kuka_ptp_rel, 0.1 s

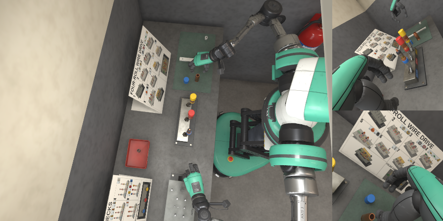R joints 81 75 -68 133 61 -77 59, 444 -221 218, 2 2 -100, 100 0 2, 44, tips 15 17 125, 24 76 125, 6 76 125, -10 41 66, -21 39 60. L joints 17 100 -24 106 161 -55 -87, 418 304 208, 14 -38 -91, -32 86 -40, 37, tips 15 -21 124, 24 -73 125, 6 -73 125, -10 -41 66, -21 -40 59. Torso joints 280. Base. Camera 493 336 1281, 8 -28 -96, -99 -13 -5

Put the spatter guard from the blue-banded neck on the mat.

R: PTP_REL {A1 0.33, A2 -3.93, A3 -0.01, A4 -0.76, A5 -1.03, A6 -2.39, A7 2.05}
L: GRIP(37.3)
